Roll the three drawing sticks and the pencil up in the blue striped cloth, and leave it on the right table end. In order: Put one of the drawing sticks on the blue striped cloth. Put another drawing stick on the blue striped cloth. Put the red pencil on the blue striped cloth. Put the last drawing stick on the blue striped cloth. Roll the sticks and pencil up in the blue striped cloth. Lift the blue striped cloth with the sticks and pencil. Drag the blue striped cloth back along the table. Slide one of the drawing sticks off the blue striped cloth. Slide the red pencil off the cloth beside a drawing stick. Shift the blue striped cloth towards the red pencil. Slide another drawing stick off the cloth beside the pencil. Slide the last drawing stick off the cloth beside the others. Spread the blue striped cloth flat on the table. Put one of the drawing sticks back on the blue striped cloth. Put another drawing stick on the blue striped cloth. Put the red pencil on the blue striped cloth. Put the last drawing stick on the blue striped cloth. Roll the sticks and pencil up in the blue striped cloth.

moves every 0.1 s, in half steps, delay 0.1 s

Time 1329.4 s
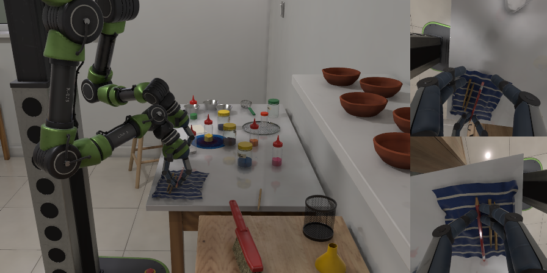C522 R473667576500600493401501511003t500490646i512509647m488509647e395618520 L472656622500600500600500508044t500531645i512470646m488470646e388612674

R485508507
R488506505
hold
hold
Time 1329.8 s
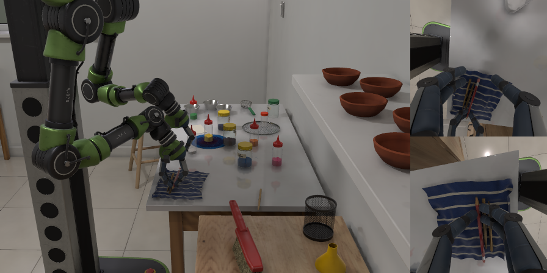C522 R470668577500600494400501510003t500490646i512509648m488509647e395618518 L472656622500600500600500508044t500531645i512470646m488470646e388612674

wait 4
R502500499499500498500
hold
R500500500
hold
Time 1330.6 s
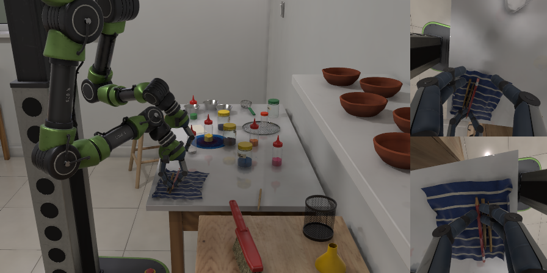C522 R470669577500600493400501510003t500490646i512509648m488509647e395618518 L472656622500600500600500508044t500531645i512470646m488470646e388612674

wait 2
R499502498
R499504498
R499506498501500502500
R497506500
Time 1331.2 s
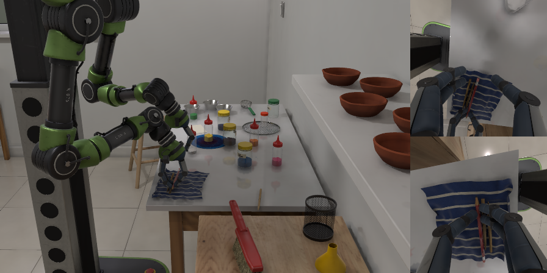C522 R470669577500600493400501510003t500490646i512509648m488509647e395618518 L472656622500600500600500508044t500531645i512470646m488470646e388612674

R497508500
R497508500
R498508501i500494497
hold
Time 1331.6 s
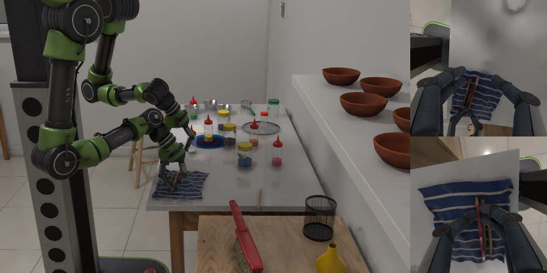C522 R469670577500600494400500510003t500490646i512509648m488509647e395618518 L472656622500600500600500508044t500531645i512470646m488470646e388612674

hold
hold
hold
Rt500505498i500496498m500496498
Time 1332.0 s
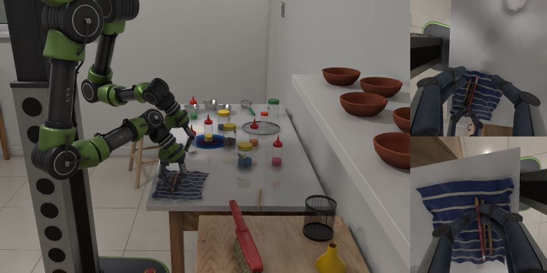C522 R469671577500600494400500510003t500489646i512509647m488509647e395618518 L472656622500600500600500508044t500531645i512470646m488470646e388612674

Rt500502499i500499499m500499499
Rt500499500i500501500m500501500
Rt500498500i500502500m500502500
Rt500497500i500503500m500504500
